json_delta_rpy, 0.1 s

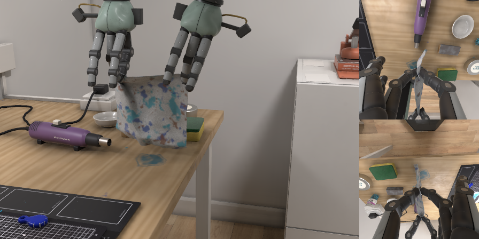R 373 191 181, 13 23 -96, -74 67 6, 0, tips 0 -8 147, 23 85 142, 0 9 147, -23 77 145. L 472 296 180, 0 1 -100, 66 -75 0, 0, tips 0 9 145, 23 -77 145, 0 -5 148, -23 -78 145. Camera -371 639 366, 82 -48 -31, -50 -86 -1

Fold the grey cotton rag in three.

{"right": {"position": {"x": 0.2, "y": -0.2, "z": -3.8}}, "left": {"position": {"x": 0.0, "y": -0.1, "z": -4.1}, "rotation": {"roll": 0.1, "pitch": 0.0, "yaw": -0.4}}}
